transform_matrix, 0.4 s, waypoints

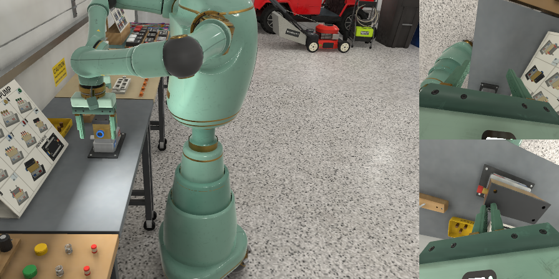R 395 -42 1008, 0 1 -100, -34 94 0, 9. L 398 328 1070, 0 0 -100, 98 -21 0, 77. Base. Camera 331 1276 1567, -24 -84 -49, -97 25 4
right matrix: -0.942 -0.337 0.002 0.395 -0.337 0.942 0.006 -0.042 -0.004 0.005 -1.000 1.008; gripper: 0.009
left matrix: 0.207 0.978 0.002 0.398 0.978 -0.207 0.000 0.328 0.000 0.002 -1.000 1.070; gripper: 0.077
base: 0.000 0.000 0.000

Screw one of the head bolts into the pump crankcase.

right matrix: -0.890 0.455 -0.002 0.396 0.455 0.890 0.006 -0.042 0.005 0.004 -1.000 1.009; gripper: 0.007
left matrix: 0.207 0.978 0.004 0.398 0.978 -0.207 0.000 0.328 0.000 0.004 -1.000 1.070
